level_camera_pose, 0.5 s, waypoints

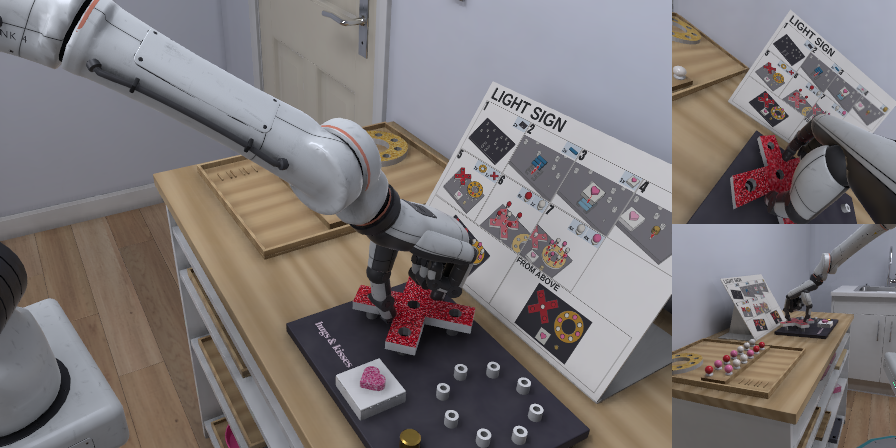R 110 575 692, 2 100 1, 88 -2 47, 37, tips 22 26 177, 21 106 178, 9 63 89, -14 61 79, -31 59 72. Base. Camera 639, 0 54 84, 100 0 0
R527644423502600501588498547037t500500500i500500500m500500500r500500500l500500500 B500500500

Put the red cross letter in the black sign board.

R527644423502600501588498547022t500515498i502485498l501500501
